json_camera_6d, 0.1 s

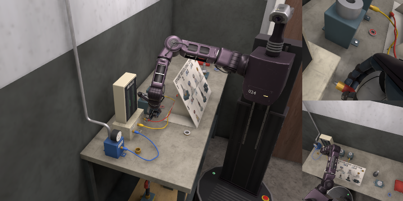R -16 100 1371, -38 86 32, 43 -14 89, 9, tips 13 27 104, 19 48 105, 6 49 104, -9 36 47, -18 35 43. Base. Camera 878, 1 -84 -54
{"arm": {"position": [-0.016, 0.100, 1.371], "rotation": [-0.819, -0.481, 0.313, 0.426, -0.144, 0.893], "gripper": 0.009, "thumb": [0.013, 0.027, 0.104], "index": [0.019, 0.048, 0.105], "middle": [0.006, 0.049, 0.104], "ring": [-0.009, 0.036, 0.047], "little": [-0.018, 0.035, 0.043]}, "base": [0.000, 0.000, 0.000]}

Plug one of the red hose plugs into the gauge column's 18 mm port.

{"arm": {"position": [-0.021, 0.098, 1.373], "rotation": [-0.818, -0.482, 0.314, 0.427, -0.143, 0.893], "gripper": 0.000, "thumb": [0.015, 0.039, 0.100], "index": [0.018, 0.042, 0.103], "middle": [0.005, 0.042, 0.101], "ring": [-0.009, 0.036, 0.047], "little": [-0.018, 0.035, 0.043]}, "base": [0.000, 0.000, 0.000]}
